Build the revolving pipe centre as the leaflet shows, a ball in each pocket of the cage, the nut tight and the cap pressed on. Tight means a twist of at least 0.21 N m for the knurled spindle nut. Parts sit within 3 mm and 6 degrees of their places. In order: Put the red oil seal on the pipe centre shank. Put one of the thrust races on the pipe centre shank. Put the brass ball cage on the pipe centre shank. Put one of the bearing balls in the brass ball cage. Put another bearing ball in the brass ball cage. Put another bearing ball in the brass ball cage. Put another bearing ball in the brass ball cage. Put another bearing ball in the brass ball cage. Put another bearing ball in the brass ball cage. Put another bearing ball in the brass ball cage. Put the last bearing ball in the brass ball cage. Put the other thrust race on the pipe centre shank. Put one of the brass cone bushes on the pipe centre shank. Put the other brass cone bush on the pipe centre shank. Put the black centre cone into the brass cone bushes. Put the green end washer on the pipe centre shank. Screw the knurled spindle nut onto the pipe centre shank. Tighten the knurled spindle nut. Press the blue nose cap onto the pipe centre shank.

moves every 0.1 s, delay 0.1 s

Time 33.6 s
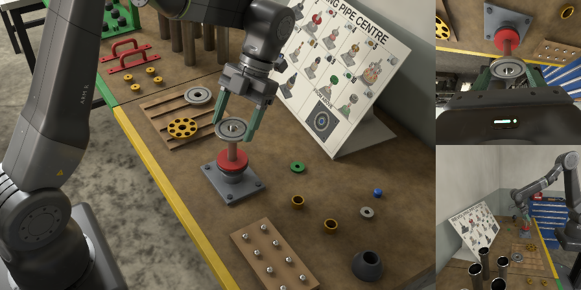C544 R502665431467586461575499434074e457562414

R499504499
R499505500
R499505500
R499504499
R499504499
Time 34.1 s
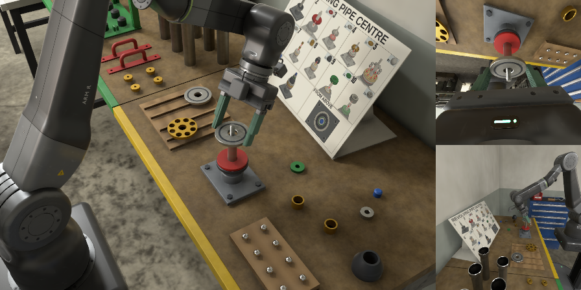C544 R502669431467586461575499434074e458563415

R499504499
R499504500
R499504500
R499505500
R499505500
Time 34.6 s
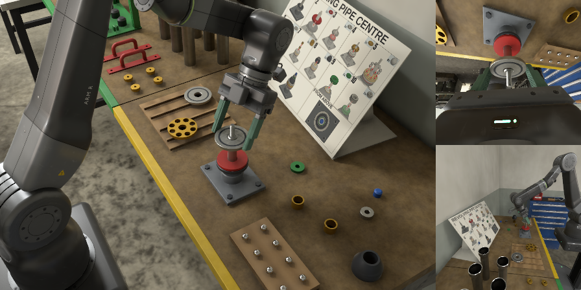C544 R502671431467586461575499434074e459564416

R499504500
R499504500
R499504499
R499504499
R499504500
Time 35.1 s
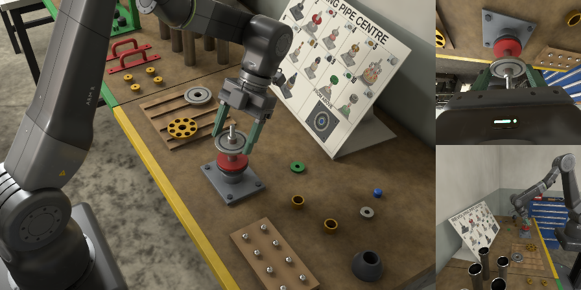C544 R502675431467586461575499434074e461565417

R499505500
R500505500
R500505500
R500504500
R499504500
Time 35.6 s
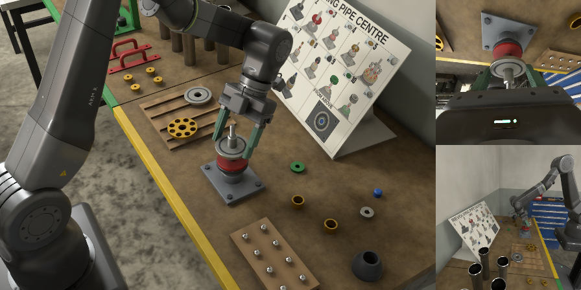C544 R502678431467586461575499434074e462566418

R499505500
R499505500
R500505499
R500504499
R500504500
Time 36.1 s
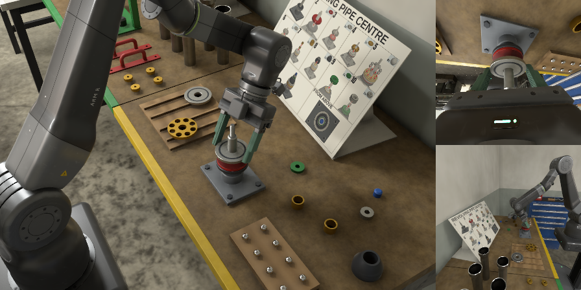C544 R502681431467586461575499434074e463568420

R499504500
R499504500
R500504500
R500503500
R499501500
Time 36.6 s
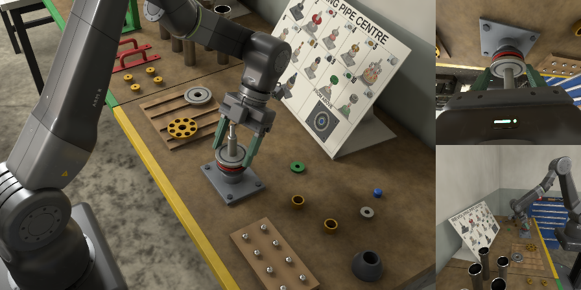C544 R502684431467586461575499434074e464569421

R499501500
hold
R500500499
R500500499
R500501500
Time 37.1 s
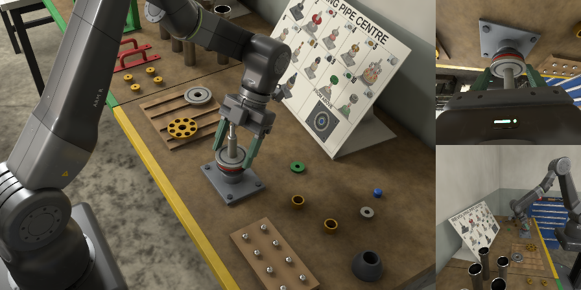C544 R502685431467586461575499434074e465569421

hold
R500500500
R500500500
R500500500
R500501500
hold
R500499500
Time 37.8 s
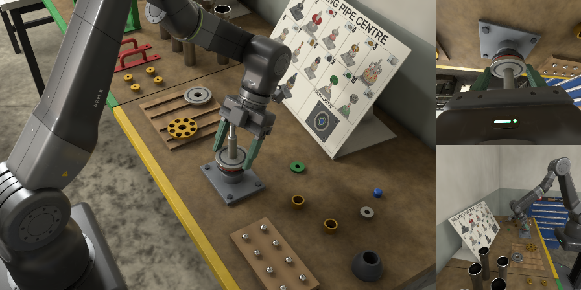C544 R502686431467586461575499434074e465570421

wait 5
R499499500500499499514
R499500499500499499510
hold
hold
hold
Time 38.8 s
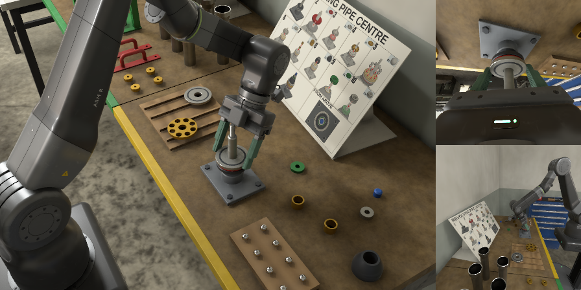C544 R502686431468586461576499435083e465569421

hold
hold
R502494502
R505490505
R509487510501500499504
R512486515
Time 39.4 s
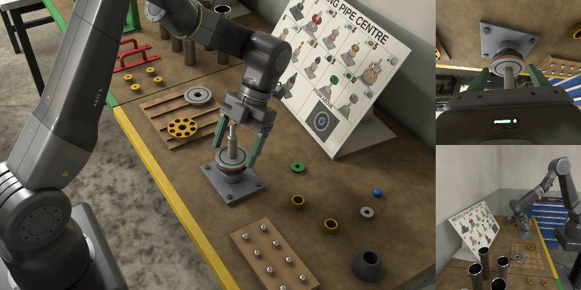C544 R504684432468586461576499435084e464569421

R514487518500500500500
R513490519500501500500
R503494521500503500497
R492497523500505500500
R486500525500507500500
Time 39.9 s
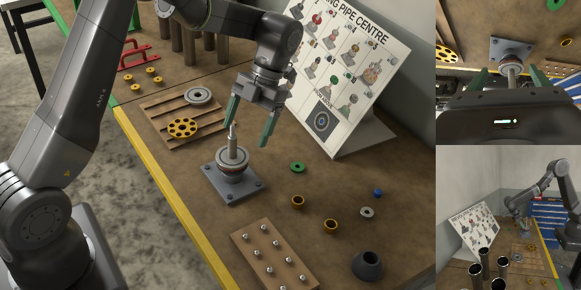C544 R509678443468587462575499433088e466572424

R485501524500507500500
R483504521500507500500
R480505519501507500500
R478506517501507500500
R477506517500507500500
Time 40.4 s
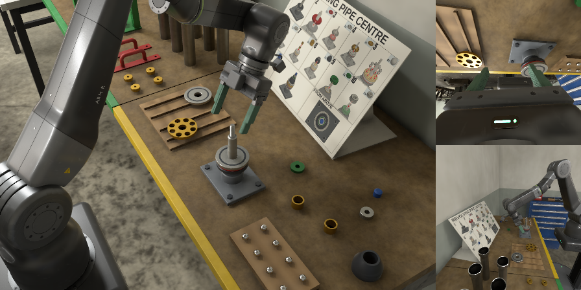C544 R499680456463587467564499424085e462573430

R477506515500507501500
R476506513501506501500
R476507511501506500500
R475507510500505500500
R475506509500505500500
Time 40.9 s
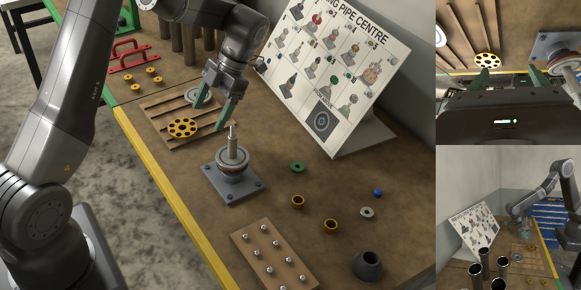C544 R486684464458586472555499416085e457573433

R475506509501504500500
R476508509501503500500
R479510509500503500500
R484511507
R489509504
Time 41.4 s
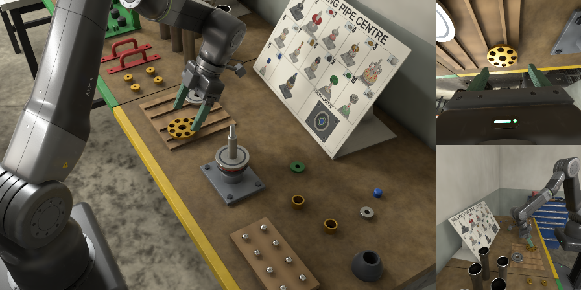C544 R474688469457586474549499413085e452572436

R495505501
hold
R500499499
hold
hold
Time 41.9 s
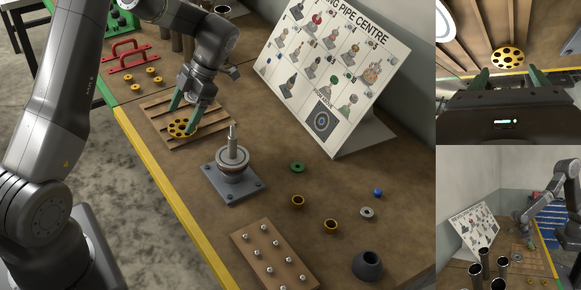C544 R471691470457586474549499413085e452573437

R500502499
R500506498501500501503
R500510498
R500511498500500500497
R499509498
R499507498500500500493
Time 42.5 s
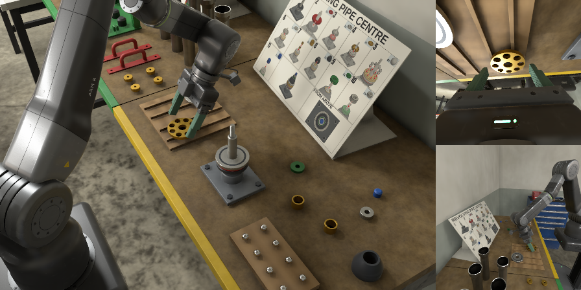C544 R472695470456586475549500413088e453576439

R500506499
R500504499
R500501499
hold
hold
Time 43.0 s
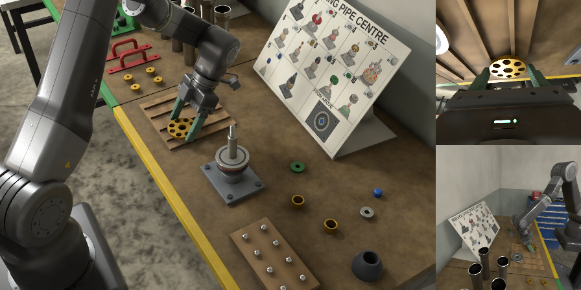C544 R471698470456586475549499413081e454577441

hold
R500499499500500500476
hold
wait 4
R499493498
R499486498
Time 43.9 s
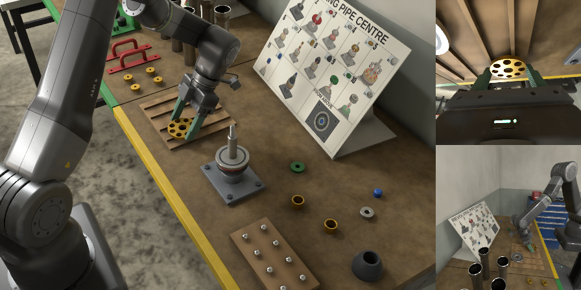C544 R472698470456586474549499413074e454577441

R501478498
R502473497
R504471495
R505472493
R506473492
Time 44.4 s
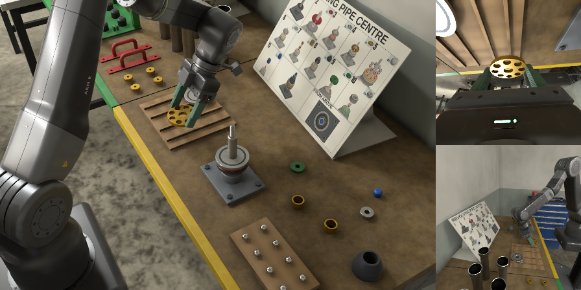C544 R473685469456586475549499413074e451571435

R506474491
R507476490
R508476489
R510478486
R512479483
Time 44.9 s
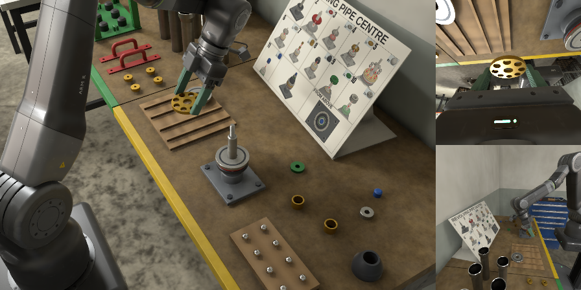C544 R477672464456586475549499413074e450565427

R513480482
R513480483
R512481483
R512481483
R513482483
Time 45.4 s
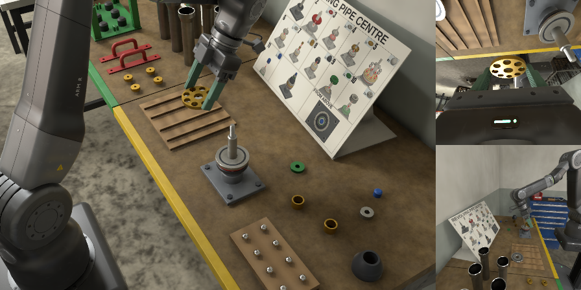C544 R485660454456586475549500413074e450560418

R513484482
R514490481
R514496478
R515499477
R515499476
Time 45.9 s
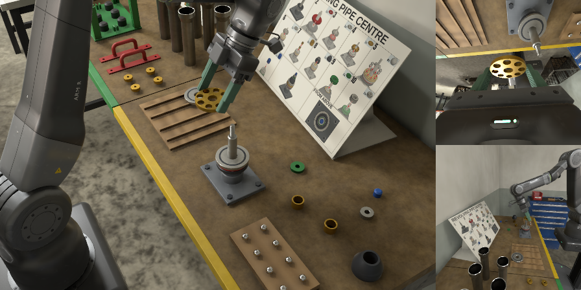C544 R494656443456586475549500413074e453559412

R516499476
R516499477
R513505480
R510511483
R505514490
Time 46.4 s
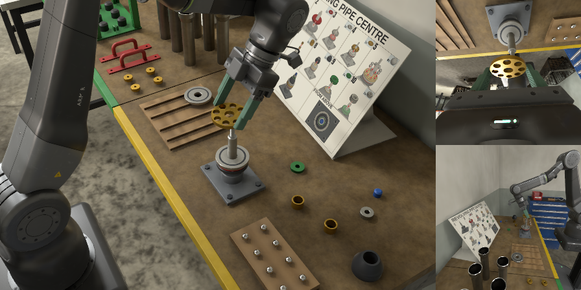C544 R501658433456586475549500413074e457559409

R501513496
R499507499
hold
R499499500
hold
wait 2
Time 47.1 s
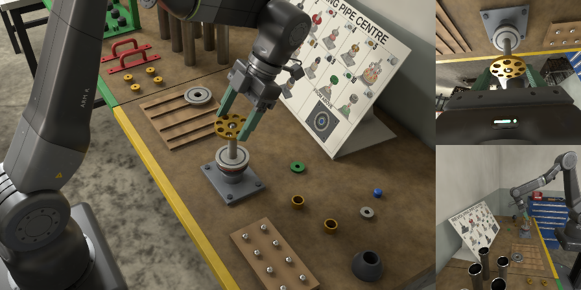C544 R502663431456586475549499413074e459561410

R499500499
R499503499
R499505500
R499505500
R499504499
R499504499
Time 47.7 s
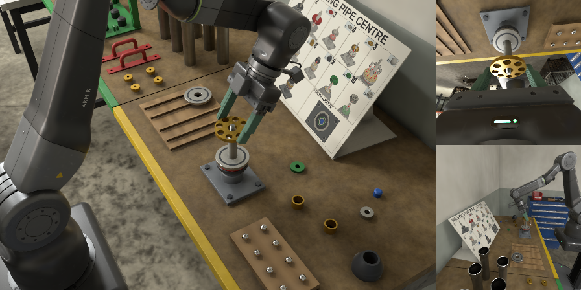C544 R502665432456586475549499413074e460562411

R499504499
R499505499
R500505500
R500504500
R499504499
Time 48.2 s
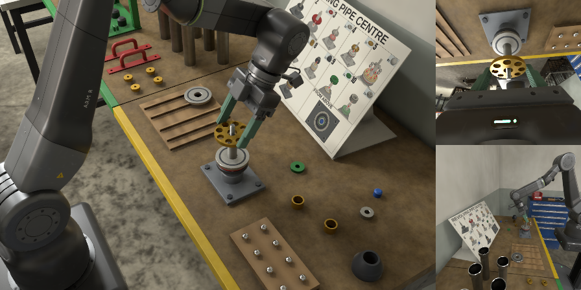C544 R502668432456586475549499413074e461563412

R499504499
R499504499
R499505499
R499505499
R499504500
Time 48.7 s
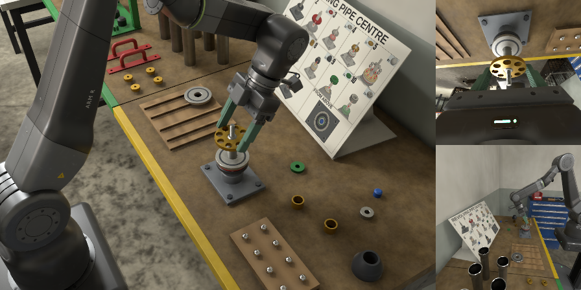C544 R502671431456586475549499413074e462564412

R499504500
R500504500
R500505500
R499505499
R499504499
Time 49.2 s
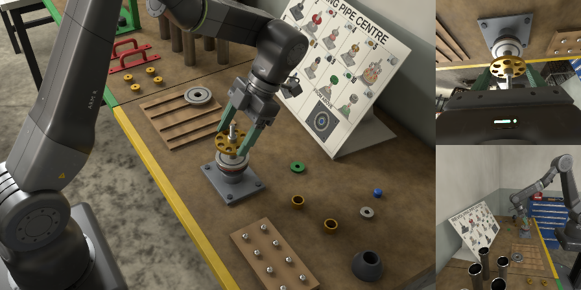C544 R502674432456586475549499413074e464565414

R499504499
R499505499
R499505499
R500504499
R500503500
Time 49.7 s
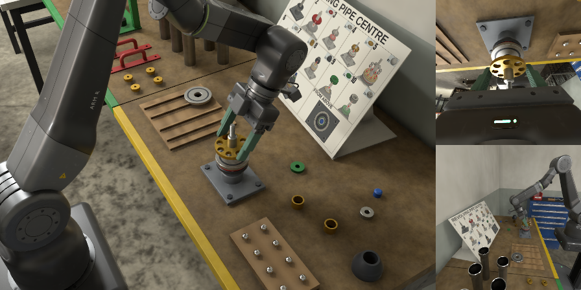C544 R502677431456586475549499413074e465566415

R499504500
R499505499
R500505499
R500505499
R500504499
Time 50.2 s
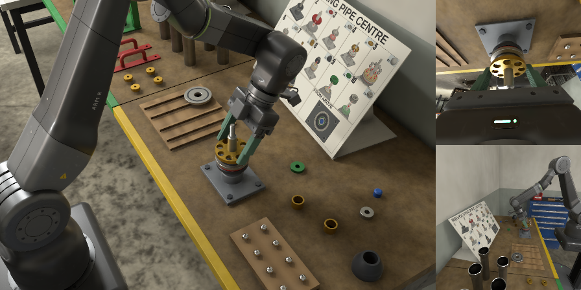C544 R502680431456586475549499413074e466567416

R499502499
R499501500
R500501500
R500501500
hold
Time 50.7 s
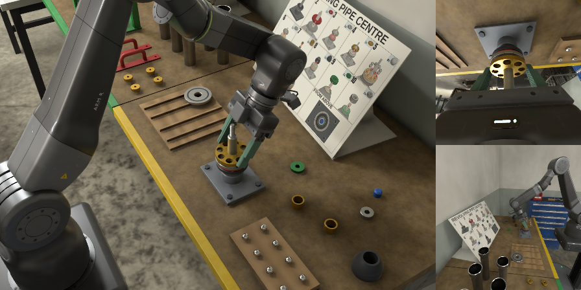C544 R502682431456586475549499413074e467568416

R499500499
R499501499
hold
R499500500
R499501500
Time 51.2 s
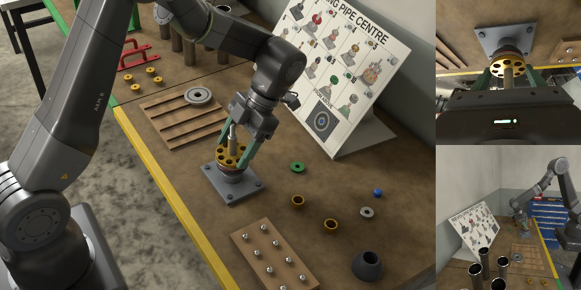C544 R502683431456586475549500413074e467568416

R499502500
hold
R499502499
hold
R499499499
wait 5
R499500499500500500514
R499500499500500500510
hold
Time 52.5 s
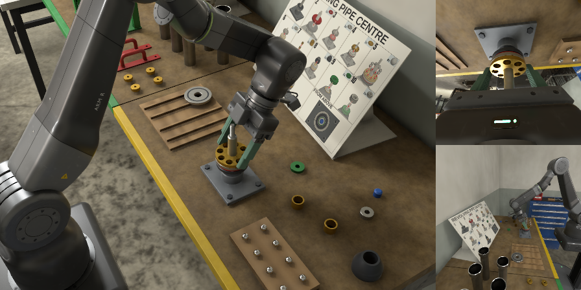C544 R502683431456586475549499413074e467568417

hold
R499499500
hold
hold
hold
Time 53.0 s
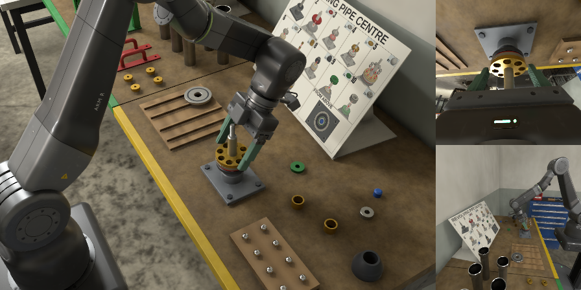C544 R502683432456586475549499413084e467568417

hold
R503494501
R508489504
R514485507
R519483509
R523485505501501499500
R524489498501503498497
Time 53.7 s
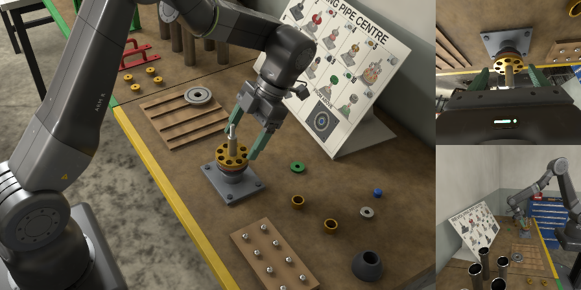C544 R509676435456586475549500413084e469570416

R520493486501504497507
R516497477501505496490
R513500473502506495500
R511502472502507495500
R508503472502509494490
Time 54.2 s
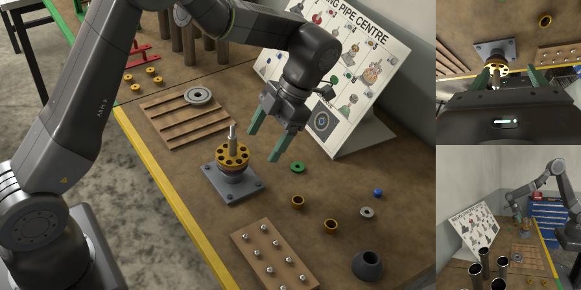C544 R520674426460590482540499408081e472568409

R506504472502511492482
R504505474501512491500
R502505476501512491478
R500505478501512491500
R499504479501512491492
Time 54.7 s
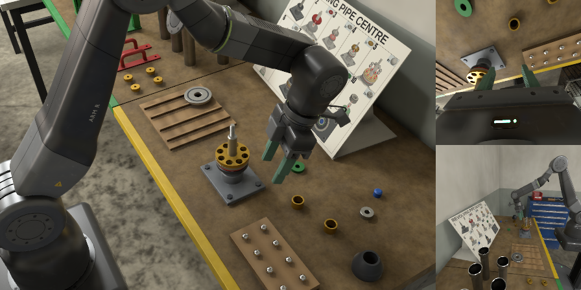C544 R523677413469595491522498402056e470564401

R498505481501512491500
R497505482501513491493
R496506482501513491500
R495507482500512491493
R494508484499512492500
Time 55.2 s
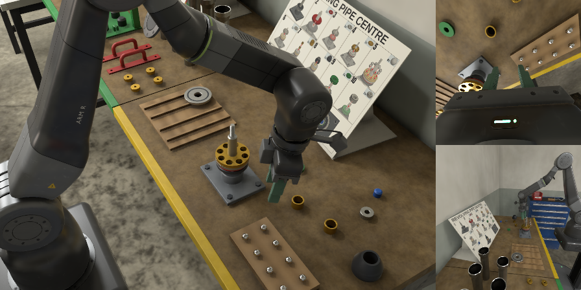C544 R522680402485599500497499400041e464559393

R493510485499513493493
R493515487499512493500
R493520489499509494500
R495520494499505497500
R498515498
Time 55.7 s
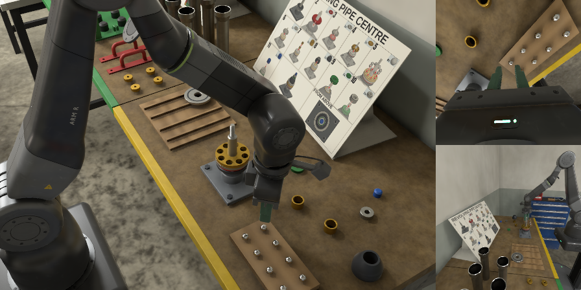C544 R519688394498600500475500403027e463557391

R499508500
R499502500500500499503
hold
R499499500500500500500
hold
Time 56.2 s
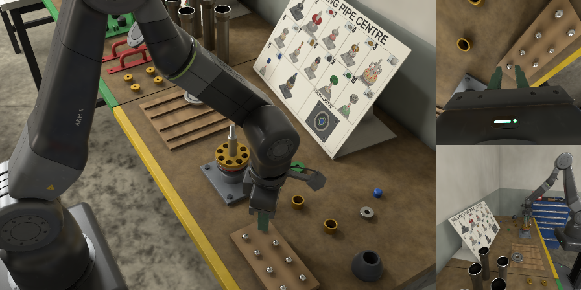C544 R519692394499600500474499404028e465559392

R500499500500500500496
hold
hold
R499500499500500500506
hold
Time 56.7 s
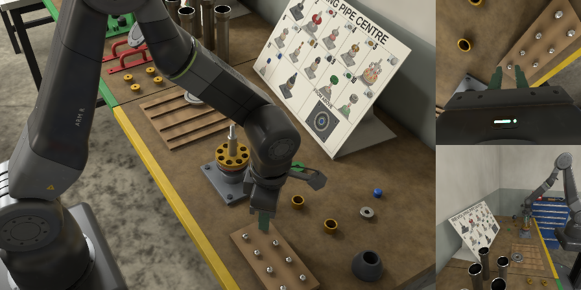C544 R519692394499600500474499404026e465559392

R498500500
R497503499
R497507499
R498510499
R499511499
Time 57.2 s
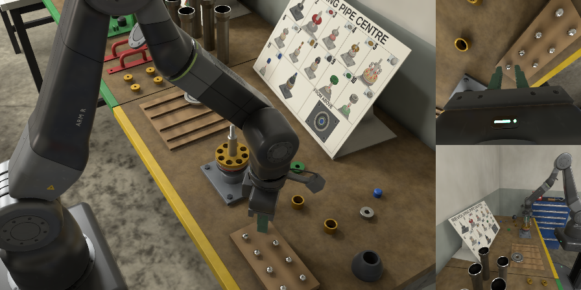C544 R519694394499600500474499404026e466559392

R499509499
R499506499
hold
hold
R499499500500500500503
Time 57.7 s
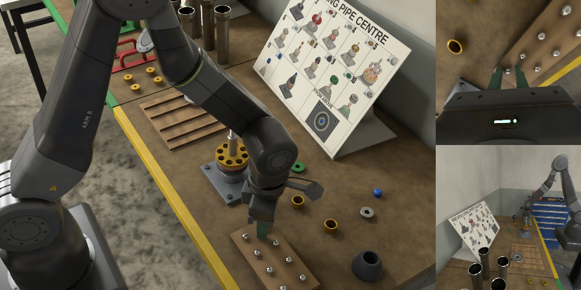C544 R519698393499600500474499404026e470562393

R499500500
hold
hold
R499500500500500500478
hold
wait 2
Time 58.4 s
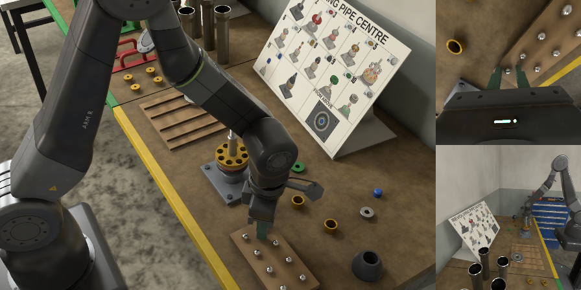C544 R519699393498600500474499404029e470562393

hold
hold
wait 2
R499494499
R499488499500500499504
R497481501
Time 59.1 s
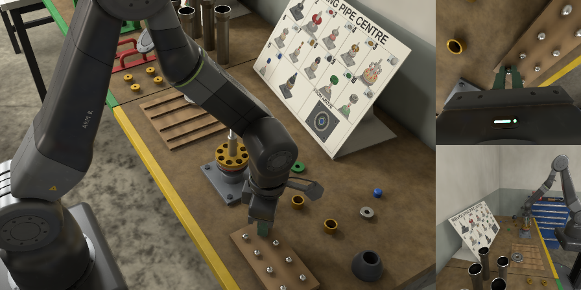C544 R519698393498600500474499404012e469561393

R495477504500500500500
R492476508
R489478511
R487481513
R486484514
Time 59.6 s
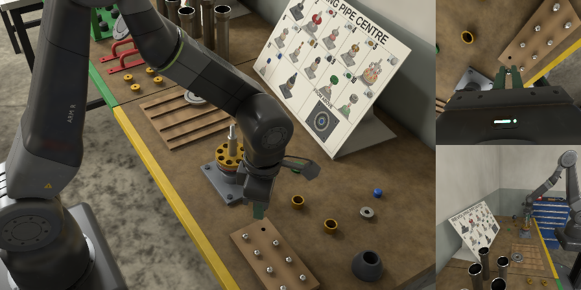C544 R515685397499600500474499404012e456554391

R485485515
R484486515
R483488516
R483491516
R482493517
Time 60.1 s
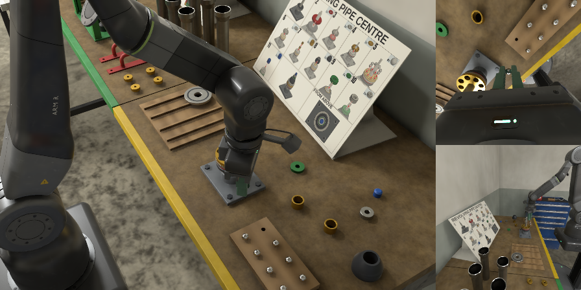C544 R507679404499600499474499404012e447551391

R482496517
R482498518
R482499518
R482499519
R483500520
